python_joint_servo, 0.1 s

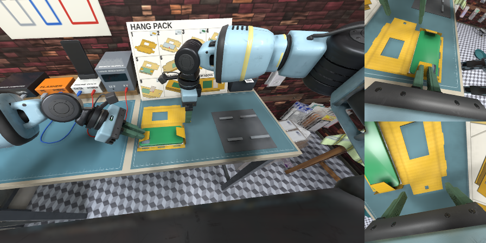R joints 132 18 -104 86 102 -79 -23, 544 -61 34, 0 2 -100, 100 -2 0, 98. L joints 124 56 -104 118 118 -43 -46, 448 113 32, -1 -71 -71, -100 2 0, 10. Torso joints 361. Base. Head -6 52. Camera 205 -8 395, 61 -7 -79, -11 -99 0
right.servo_j([2.301, 0.322, -1.823, 1.507, 1.787, -1.378, -0.409])
right.gripper.move(0.098)
left.servo_j([2.161, 0.979, -1.814, 2.054, 2.052, -0.742, -0.796])
left.gripper.move(0.010)
torso.move(0.361)
base.move(0.000, 0.000, 0.000)
head.move(-0.106, 0.906)

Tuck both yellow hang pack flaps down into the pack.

right.servo_j([2.288, 0.304, -1.835, 1.485, 1.771, -1.381, -0.412])
left.servo_j([2.161, 0.978, -1.815, 2.054, 2.051, -0.742, -0.795])
